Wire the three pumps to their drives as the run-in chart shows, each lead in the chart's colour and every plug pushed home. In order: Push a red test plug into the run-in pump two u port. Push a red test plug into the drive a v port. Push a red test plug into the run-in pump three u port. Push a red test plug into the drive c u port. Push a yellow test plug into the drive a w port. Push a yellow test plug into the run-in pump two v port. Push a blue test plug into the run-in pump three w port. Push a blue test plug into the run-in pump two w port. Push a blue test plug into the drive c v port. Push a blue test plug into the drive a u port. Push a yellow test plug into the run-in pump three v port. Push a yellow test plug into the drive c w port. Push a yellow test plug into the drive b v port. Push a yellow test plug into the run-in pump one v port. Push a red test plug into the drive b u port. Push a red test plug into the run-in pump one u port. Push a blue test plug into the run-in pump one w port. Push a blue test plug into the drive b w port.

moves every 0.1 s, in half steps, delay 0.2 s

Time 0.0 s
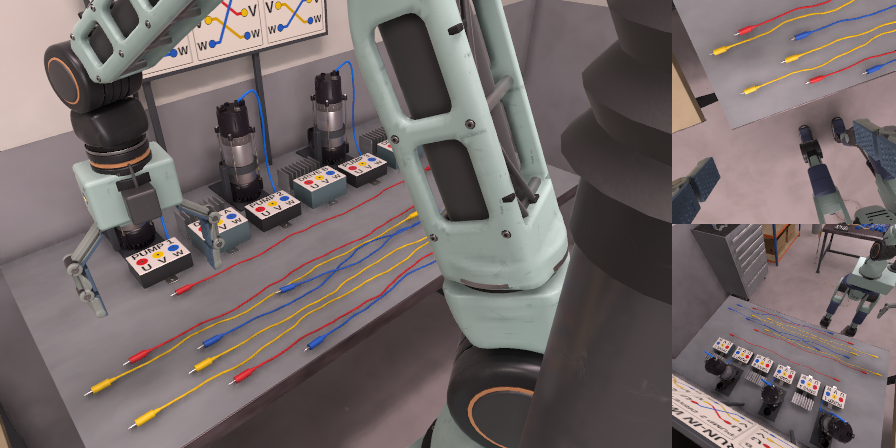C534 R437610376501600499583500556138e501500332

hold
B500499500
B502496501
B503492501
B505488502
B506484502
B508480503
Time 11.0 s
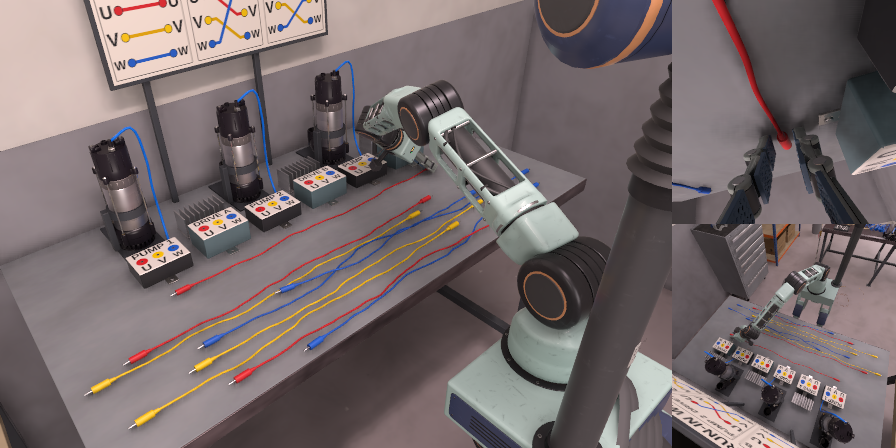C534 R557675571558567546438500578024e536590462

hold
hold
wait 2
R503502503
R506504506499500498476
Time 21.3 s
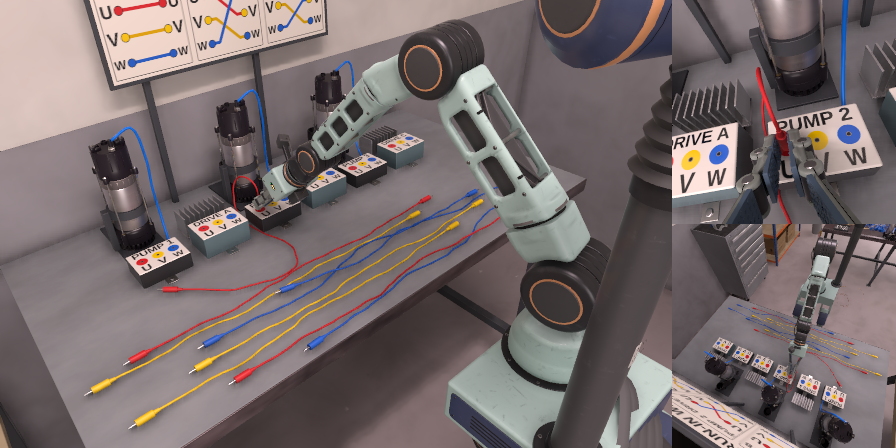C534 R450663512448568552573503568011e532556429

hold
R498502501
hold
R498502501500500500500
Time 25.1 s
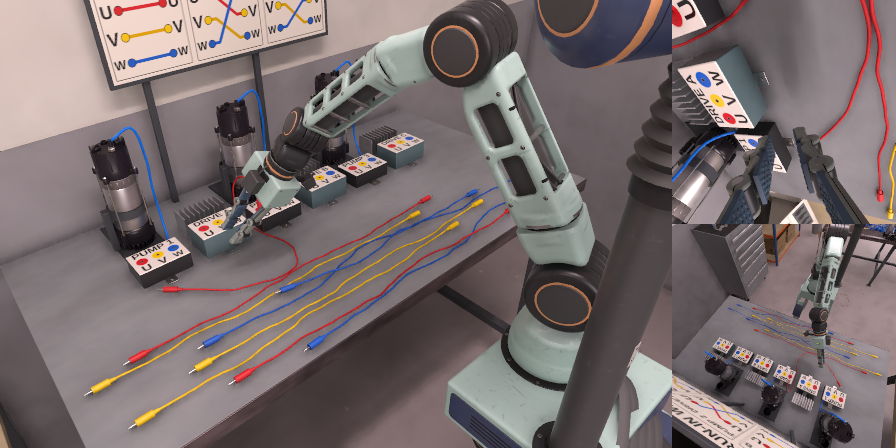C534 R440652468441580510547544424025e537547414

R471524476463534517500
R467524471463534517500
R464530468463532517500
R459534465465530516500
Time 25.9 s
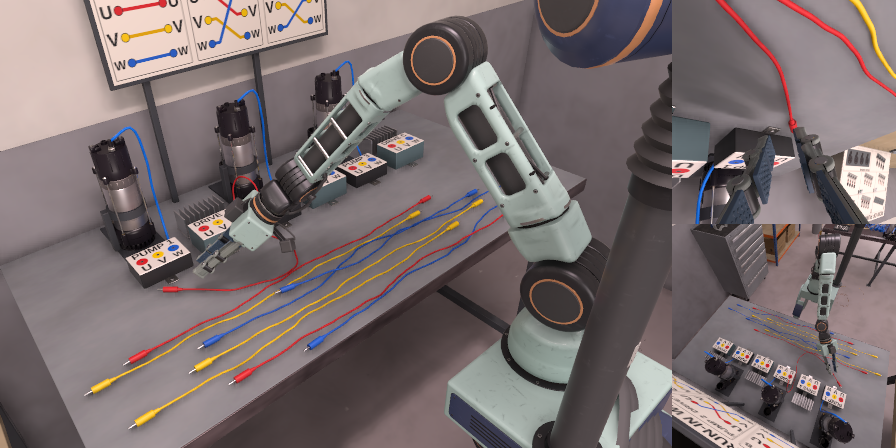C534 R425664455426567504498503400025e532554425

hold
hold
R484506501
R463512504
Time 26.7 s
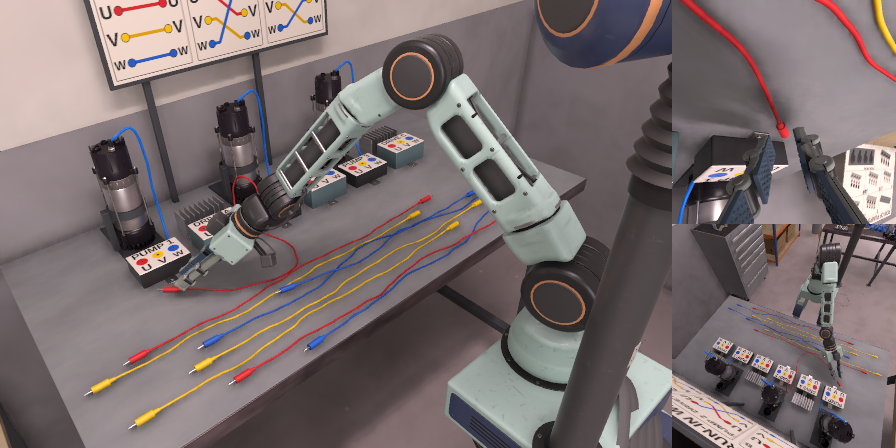C534 R415669453426567503496500400025e525560427

R494510502
hold
hold
R500500500
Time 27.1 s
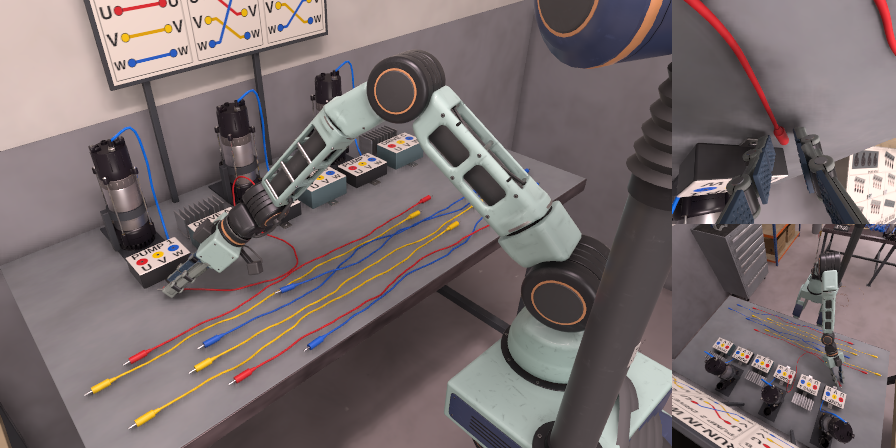C534 R409673453425567503496500400025e520565429

R500504500
R500506500
R500508500
R500510500
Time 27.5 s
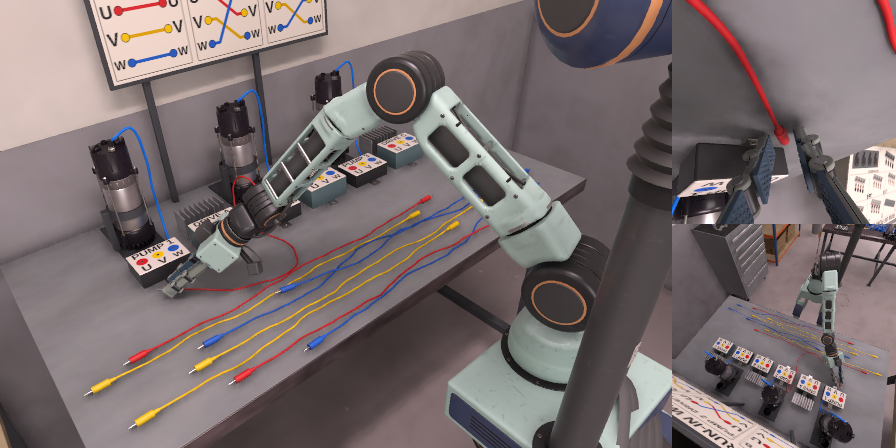C534 R409674453425566503496500400025e520565429

R500500500
hold
hold
hold
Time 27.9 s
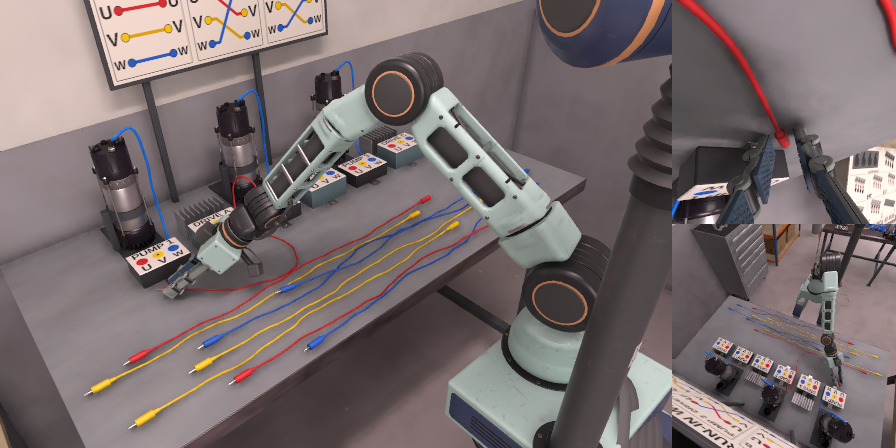C534 R409674453425566503496500400025e520566429

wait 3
R500502500502498499500
R502504499502498499475
hold
R503504501499500498500
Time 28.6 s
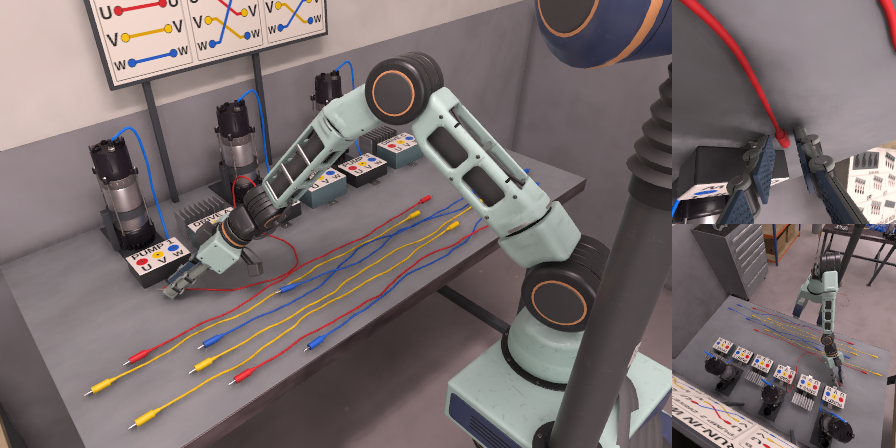C534 R409674453425566503496500400025e520566429

hold
hold
hold
hold
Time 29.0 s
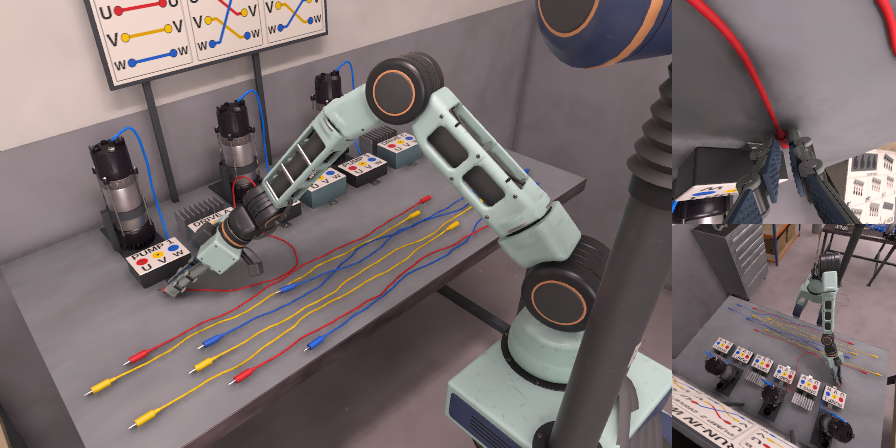C534 R409674453426567502497500400011e520566429

hold
R509474508502498499500
R518442515506494498500
R531420523517482494500e530452463
R544422530530472488500
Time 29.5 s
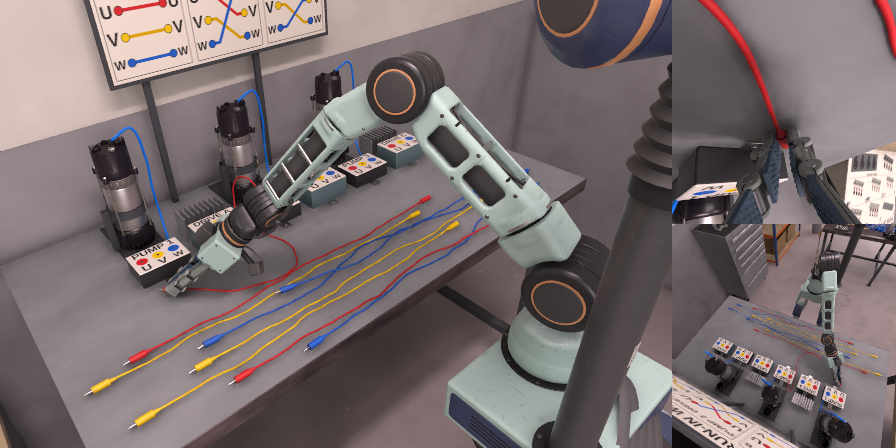C534 R410673454426567502498501400011e521565429

R553434533535466484500
R561448538536464482500
R566466539537464483500
R570476540537462483500
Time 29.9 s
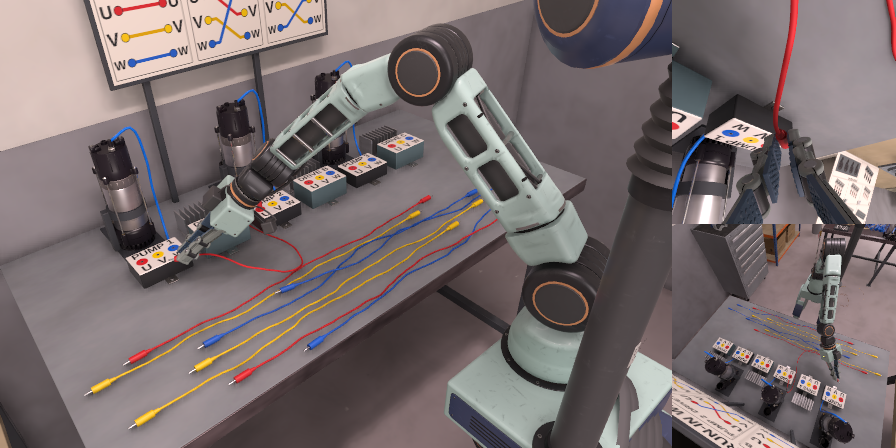C534 R419657460430572502516519403011e528555421

R572480539537464483500
R570480538535464484500
R569482536537464483500
R568484534537462483500
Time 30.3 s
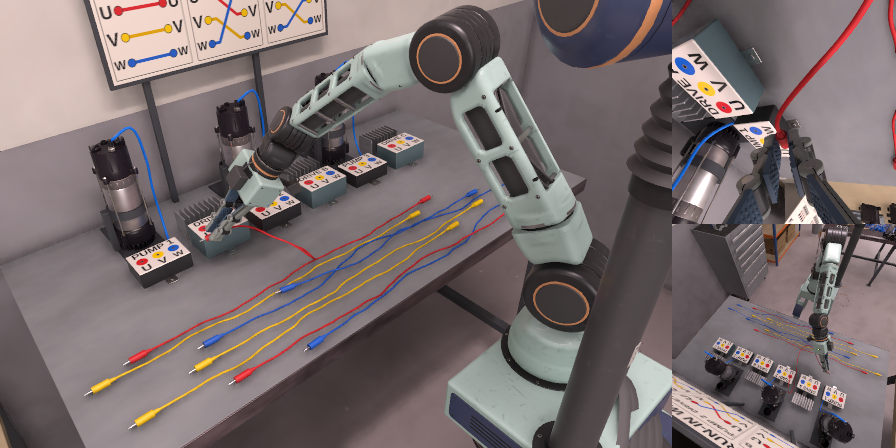C534 R434651468438578505545540420011e535549417

R568484534537462483500
R568484534535464484500
R568482532537464483500
R570482531537464483500
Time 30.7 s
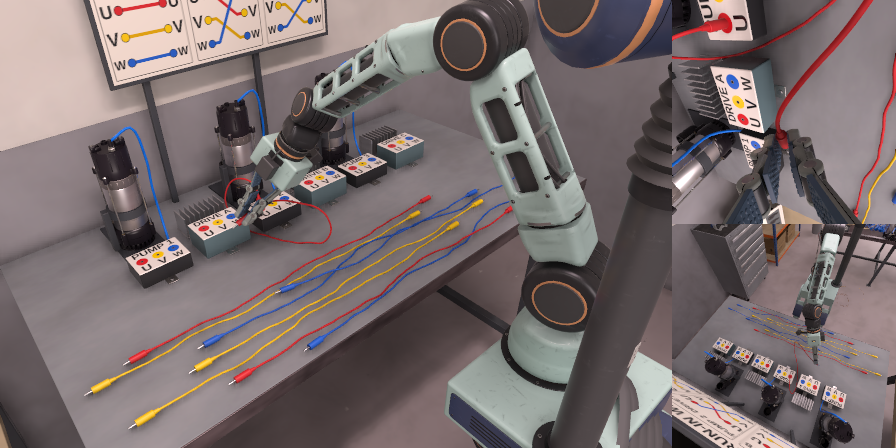C534 R449647476445583511568552449011e542545415

R565480535535464484500
R551476540537464483500
R503472533537464483500
R450470521537466483500
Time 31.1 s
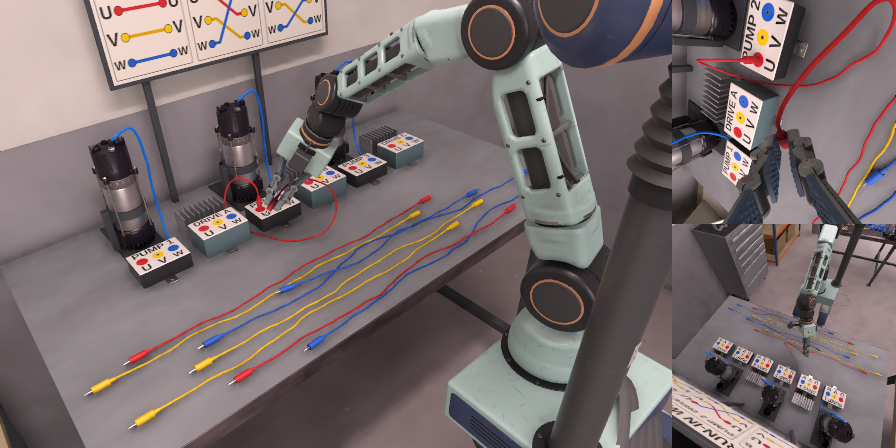C534 R463643483450585519584553484011e550541412

R418476508537466483500
R411480498537464485500
R411486498538464487500
R410490501538464487500
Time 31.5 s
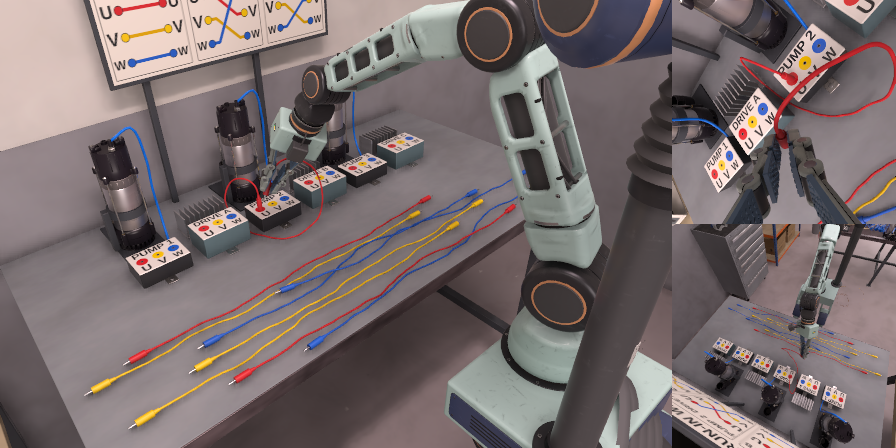C534 R457637488454584529589541521011e546542411

R415500510535464486500
R422512520535464486500
R436542524536464488500
R455568522534468489500
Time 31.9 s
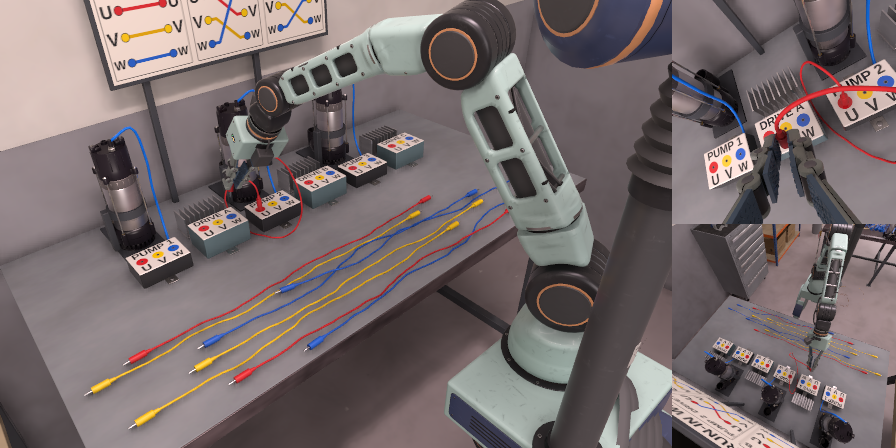C534 R438635489454580539582521554011e535547411

R475580513521480493500
R493572504508492497500
R503544501
hold
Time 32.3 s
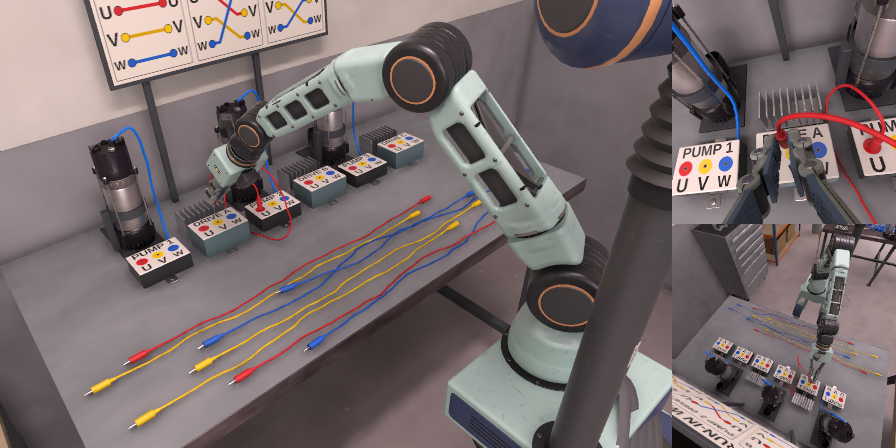C534 R427647493451575545569500573011e524555414

R500500500500500500500
hold
hold
hold
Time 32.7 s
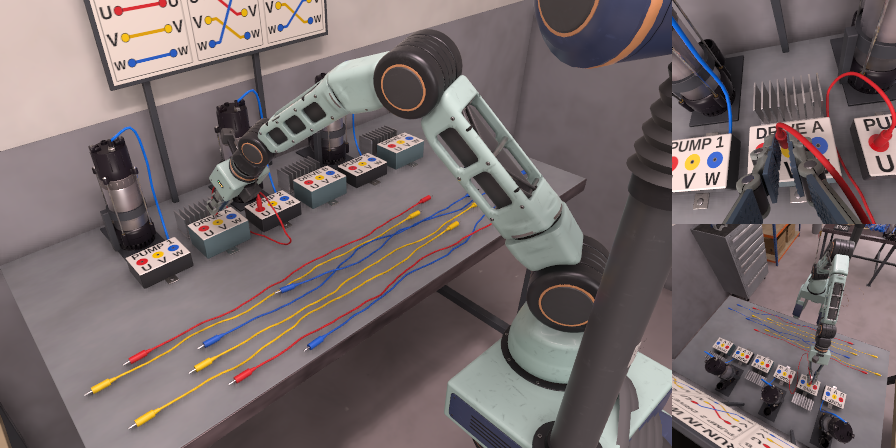C534 R427653494451574546568500574011e522557415

hold
R503502501
R503506503504500499500
R503510503
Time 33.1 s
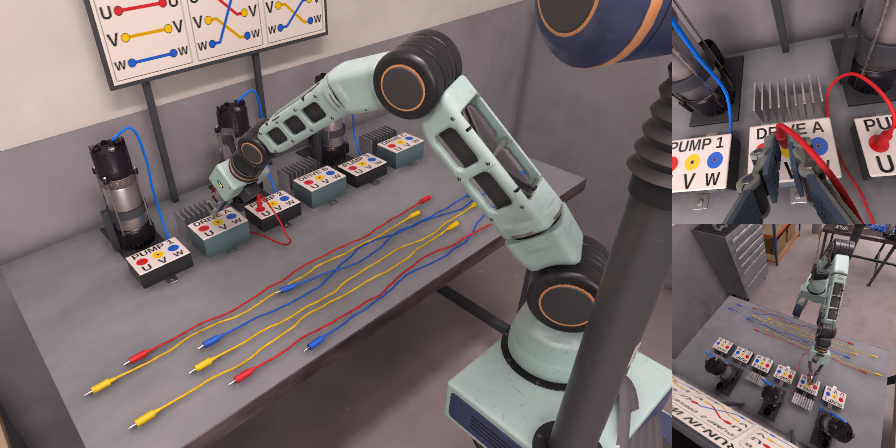C534 R427653494451574546568500574011e522557415

R500512500
R500512500
R500512500
R500512500
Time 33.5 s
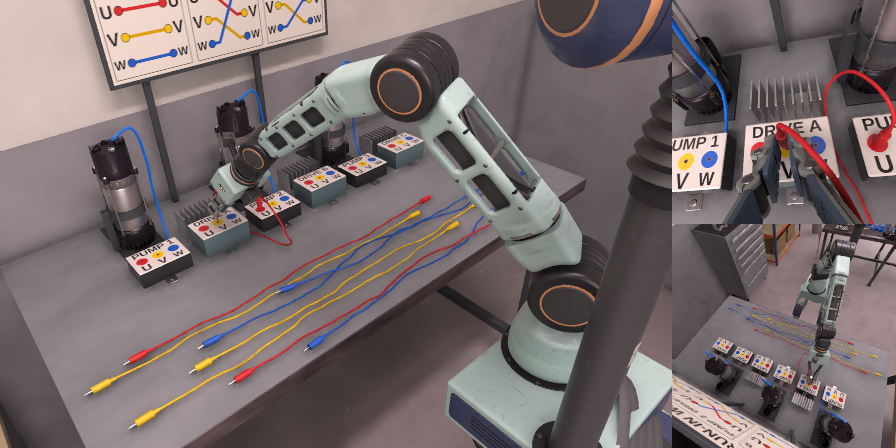C534 R428655494451574547568498574011e521557414

R500512500
R500512500
R502514499500500500500
R502518499
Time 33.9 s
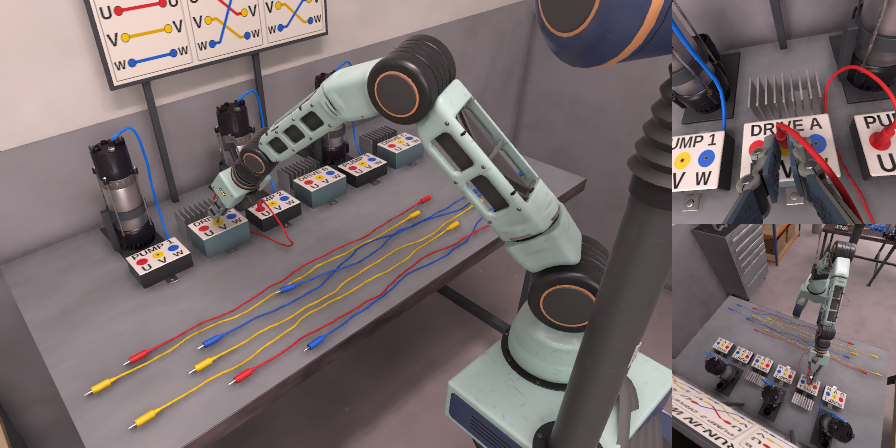C534 R428657494451573547568498574011e520558415

R502520499
R502520499
R504524499
R503528497
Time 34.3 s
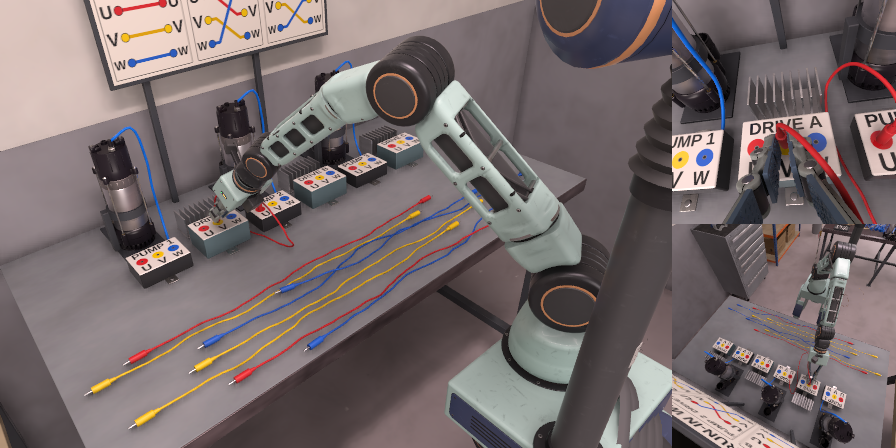C534 R428658494450572548568498574011e519559414

R503532497
R503536497
R505540496
R505544496
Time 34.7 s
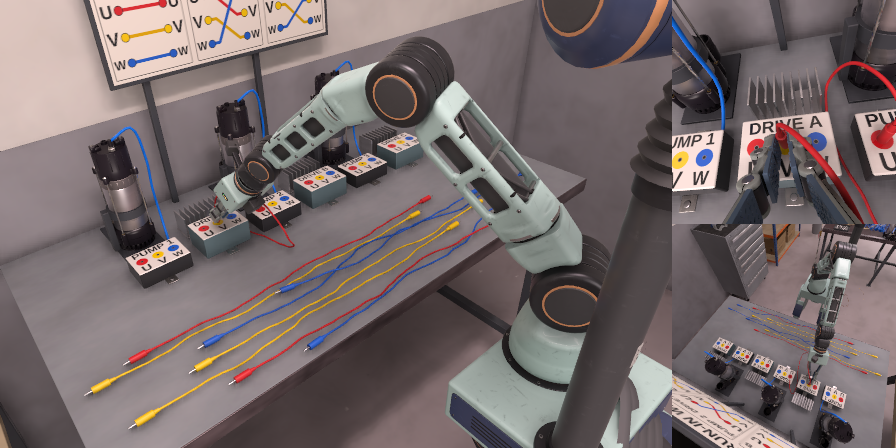C534 R428658494449571548568498574011e519559414

R507540496
R507546496
R509550495
R497504503499500498500
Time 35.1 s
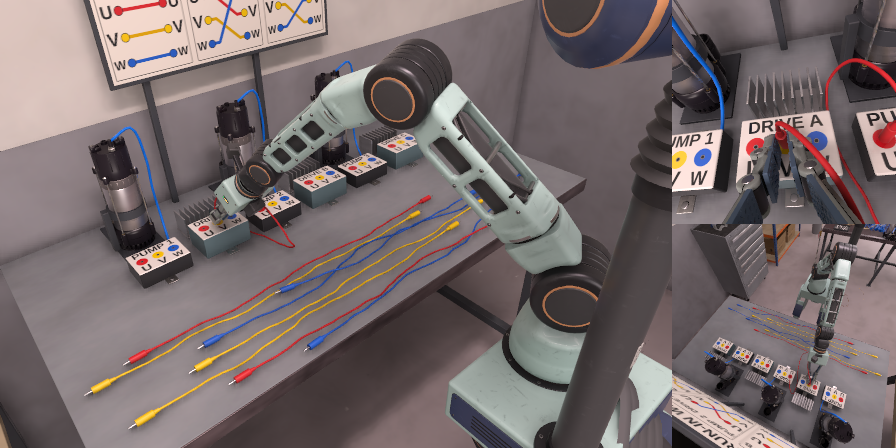C534 R428660494448570549568499574011e518559414

hold
hold
hold
hold
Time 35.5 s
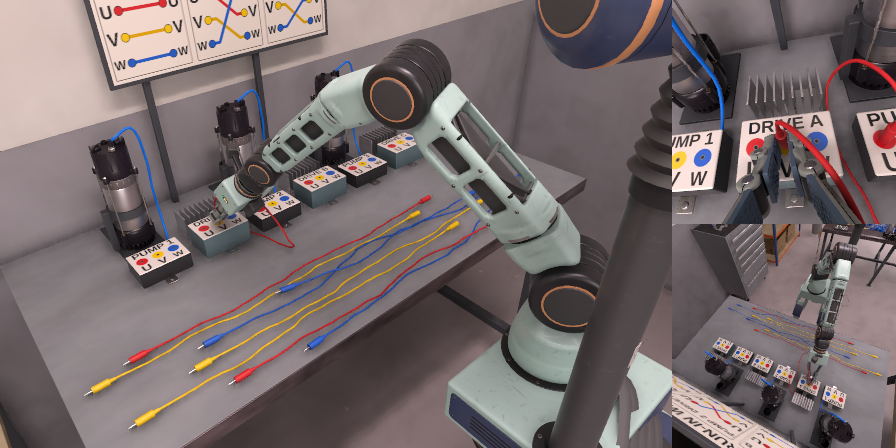C534 R428660494449571549568498574011e518559414

hold
R498508501
R498512501
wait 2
R498502501
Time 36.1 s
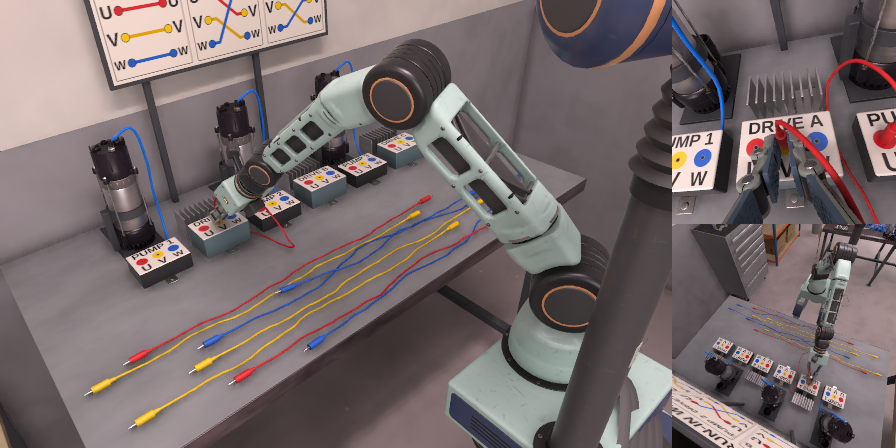C534 R428660494448570549568498574011e518559413

hold
R498502501500500500500
hold
R500500500500500500500
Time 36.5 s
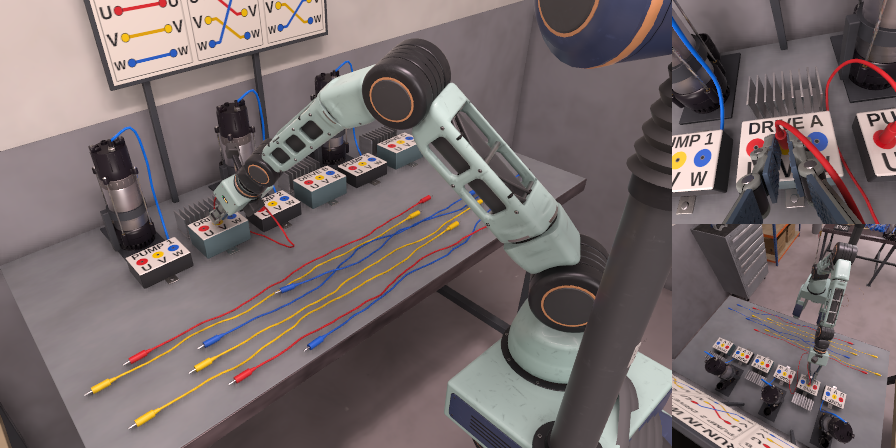C534 R428660494449571549568498574011e518559413

hold
hold
hold
R500500500500500500511
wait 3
